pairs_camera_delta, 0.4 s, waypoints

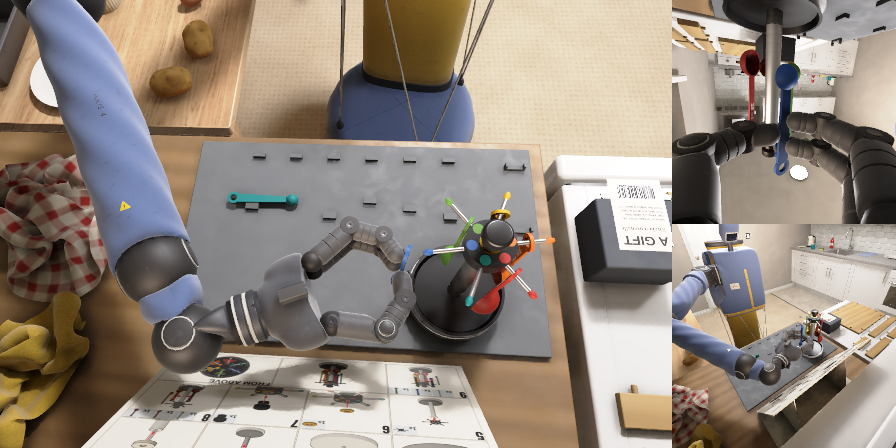R 83 51 548, 95 -30 13, -32 -87 38, 5, tips 0 -15 158, 15 12 160, -15 13 160. Base. Camera 1555, -5 -38 -92

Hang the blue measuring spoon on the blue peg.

position x=+17 y=+0 z=-1 rotation rx=+0.2 ry=-2.3 rz=-7.1 grip=-5 thumb thumb_x=+0 thumb_y=+2 thumb_z=+0 index index_x=+0 index_y=-5 index_z=-4 middle middle_x=+0 middle_y=-5 middle_z=-3 | base forward=+0 left=+0 turn_left=+0.0
